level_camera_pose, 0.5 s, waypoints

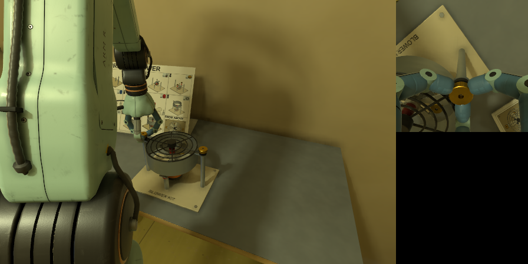R -172 386 589, -1 100 -1, -2 1 100, 18, tips 0 -18 131, 14 8 131, -14 9 131. Base. Camera 526, 0 53 85, 100 0 0
R457597397499600499498501600018t500500500i500500500m500500500 B500500500

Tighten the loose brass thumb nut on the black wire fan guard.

R457596397499600500592501540004t500509494i486493489m514491489
